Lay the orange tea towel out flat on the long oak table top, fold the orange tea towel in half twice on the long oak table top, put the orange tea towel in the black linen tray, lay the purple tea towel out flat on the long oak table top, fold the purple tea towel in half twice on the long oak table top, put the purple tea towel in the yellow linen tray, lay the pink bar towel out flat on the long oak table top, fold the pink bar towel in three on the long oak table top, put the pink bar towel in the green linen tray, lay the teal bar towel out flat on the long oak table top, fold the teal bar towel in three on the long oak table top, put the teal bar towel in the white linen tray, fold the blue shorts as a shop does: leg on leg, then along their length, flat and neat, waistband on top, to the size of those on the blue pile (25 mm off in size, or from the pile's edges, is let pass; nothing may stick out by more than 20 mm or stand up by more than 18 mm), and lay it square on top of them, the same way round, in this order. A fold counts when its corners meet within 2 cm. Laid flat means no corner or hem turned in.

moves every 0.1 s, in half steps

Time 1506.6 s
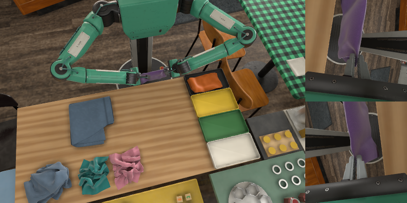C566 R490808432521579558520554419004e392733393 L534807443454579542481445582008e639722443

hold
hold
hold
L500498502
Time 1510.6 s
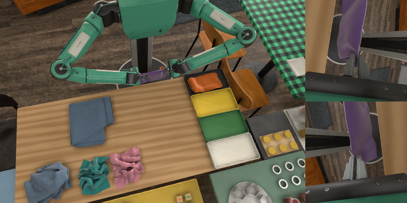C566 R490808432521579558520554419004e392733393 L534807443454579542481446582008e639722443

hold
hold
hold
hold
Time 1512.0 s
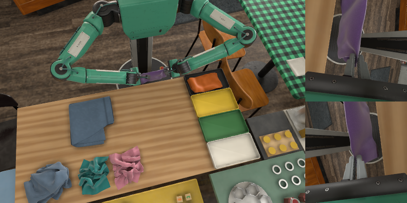C566 R490808432521579558520554419004e392733393 L534807443454579542481445582008e639722443

hold
hold
R500500500 L500500498
R503502488 L503502488
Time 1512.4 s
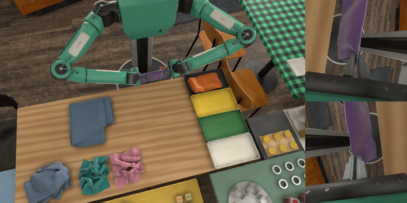C566 R490808432521579558520554419004e392733393 L534807443454579542481446582008e638722443

R507506475502500502500 L508504477502500500500
R509508469 L509506471
R509508469502500500500 L509508469502500500500
R509508469502502500500 L507508469502500500500
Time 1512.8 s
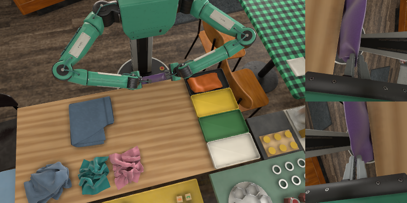C566 R492810426520578559520556419004e394734392 L535809436454578543481444581008e638724443

R507508469502502500500 L505510470
R507506469502500500500 L505510470502500500500
R509506469 L507510471
R509506469502500502500 L511508469502500502500
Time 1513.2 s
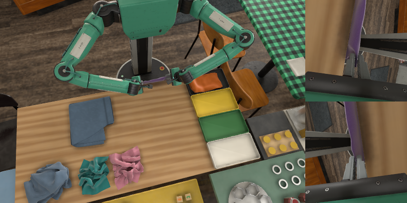C566 R494811418521577560519557420004e396735391 L537811430454577544481443580008e637727441

R509506469 L511506467e491506491
R509506469502500500500 L509504467502500500500
R507506469504500500500 L508504465502500500500
R505506466 L506504464
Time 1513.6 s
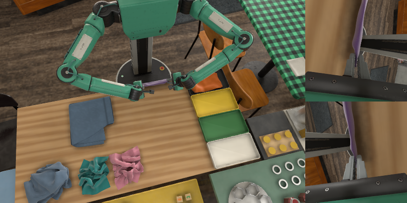C566 R496813411520576562519559422004e399737390 L539812422453576546482441579008e635728440

R508506465502500500500 L508506465502500500500
R510506463 L510504465502500500500
R510506465502500500500 L510504465502500500500
R509504467e525502490 L510504465502500500500
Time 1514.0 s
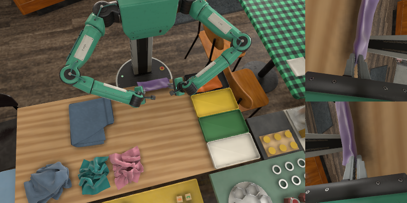C566 R498815403520575563519561423004e402739388 L541814414453575547482440578008e633730438

R509504467502502502500 L509506467502500500500
R507506469502500502500 L509506469502500500500
R507508471502500500500 L507506473504500500500
R507508471502500500500 L505506472
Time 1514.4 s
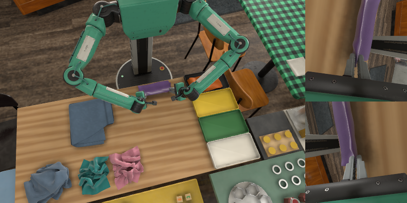C566 R499816396519574565518562424004e407739387 L542815407453573549482438576008e630732435

R507506471504500500500 L505508472502500500500
R507508473 L507508471502500502500
R507510475502500502500 L509510471
R506510477 L507510475500500500500
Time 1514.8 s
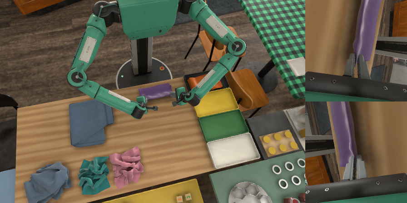C566 R501818389519572566518564425004e411742386 L544817400452572551483436575008e627735433

R506508478 L504510478
R506508478 L504508480
R504508480 L504508480e481506486
L503504488e487502489
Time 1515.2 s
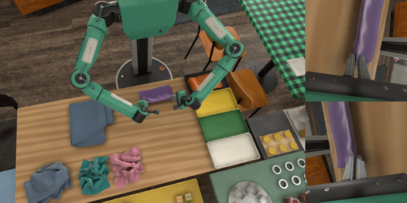C566 R502820384518572567518564425004e415743385 L545820395452572551483436575008e624736431

R500500498
hold
hold
R500500502
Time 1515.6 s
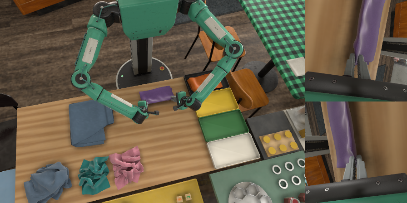C566 R502821384518572566518564425004e415743385 L545820394452572550482436575008e624736431

L500500502
hold
hold
hold
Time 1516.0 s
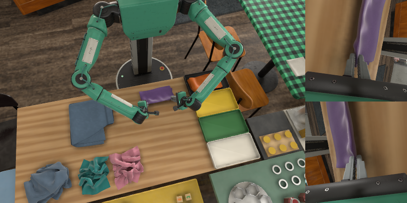C566 R502821384518572566518564425004e415744385 L545820394452572550482436575008e624736431

hold
R500498496506500501500 L502498498506502503500
R501498492510502501500 L505498494510502503500
R501498490512500503500e524506496 L505498490512500503500
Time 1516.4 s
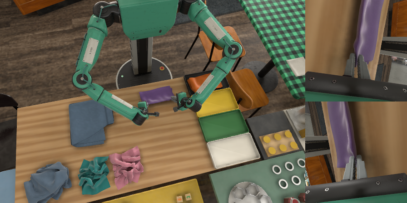C566 R502821383518570569517567428004e416745385 L545820394452570554484433573008e622738430

R499498490512500503500e527504495 L505496490510500503500
R499496494e518504498 L503496494506500501500
R498498500
hold
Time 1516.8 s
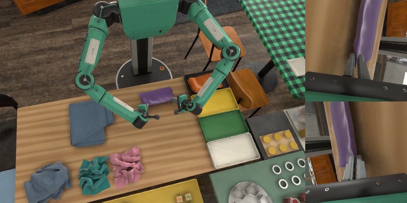C566 R502821381518566573516571431004e419745384 L546819392451566557484429569008e620739428

L502500504
hold
hold
hold
hold
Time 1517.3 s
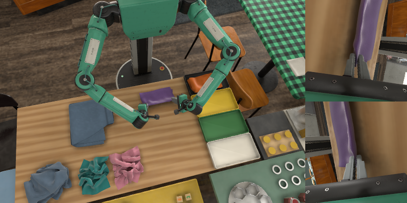C566 R502821381518566573516571431004e419745384 L546820392451566557484429569008e620739429

hold
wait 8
R500498502500500500515 L500498502500500500515
L500498502500500500512
hold
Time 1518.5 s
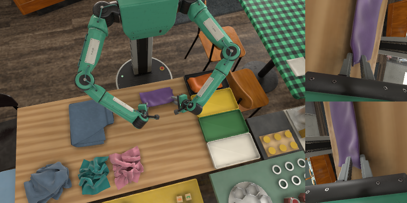C566 R502821381518566573516571431019e419745384 L546820392451566557484429569020e620739429

L500498502
hold
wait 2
R501498494 L503498494
R503496488 L503496486
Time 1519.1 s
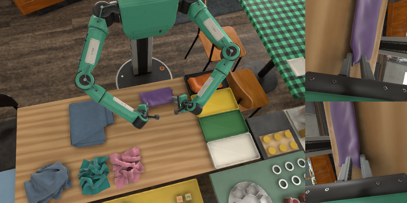C566 R502821381518566573516571431019e419745384 L546820392451566557484429569020e620739428

R504494484 L504496484
R506494484 L504496484
R506496484 L504498484
R506494484 L506496484
